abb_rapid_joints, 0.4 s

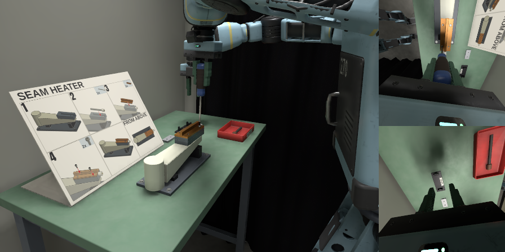R joints 100 36 -105 60 -81 80 -61, 578 -338 1010, 0 0 -100, -99 12 0, 36. L joints 110 -6 -101 64 -73 85 141, 462 -89 1106, 1 0 -100, 96 -30 1, 29. Torso joints 520. Base. Camera 206 681 1239, 34 -88 -33, -93 -36 1
T_ROB_R: MoveAbsJ [99.8,36.5,-105.2,60.0,-80.7,79.7,-61.1], vmax, fine, tool0;
T_ROB_R: g_MoveTo 35.6;
T_ROB_L: MoveAbsJ [110.4,-6.4,-101.2,64.2,-72.6,84.6,141.3], vmax, fine, tool0;
T_ROB_L: g_MoveTo 28.8;
Set_torso [519.6];
Set_base [0.0,0.0,0.0];

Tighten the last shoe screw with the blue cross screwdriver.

T_ROB_R: MoveAbsJ [99.9,36.4,-105.2,59.9,-80.7,79.7,-61.2], vmax, fine, tool0;
T_ROB_L: MoveAbsJ [109.0,-5.6,-99.3,65.5,-75.1,85.3,112.4], vmax, fine, tool0;
T_ROB_L: g_MoveTo 0.2;
Set_base [0.2,0.0,0.0];
